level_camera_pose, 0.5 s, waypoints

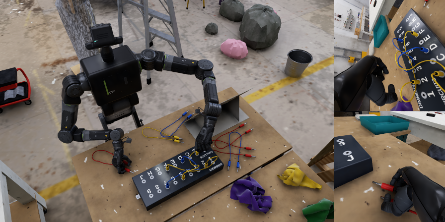R -273 1362 678, 45 87 -22, -45 0 -89, 14, tips 19 27 105, 17 69 107, 6 43 75, -10 41 66, -21 39 59. L 175 1145 679, 28 91 -31, 73 0 68, 17, tips 17 -24 107, 17 -69 108, 6 -43 74, -10 -41 66, -22 -39 59. Base. Camera 1365, -2 77 64, 100 3 0
R432841420545587478455500411014t500500500i500500500m500500500r500500500l500500500 L544786420528591469573500568017t500500500i500500500m500500500r500500500l500500500 B500500500

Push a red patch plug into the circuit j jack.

R433841422544587478455500411020t495494503l501501499 Li501500500
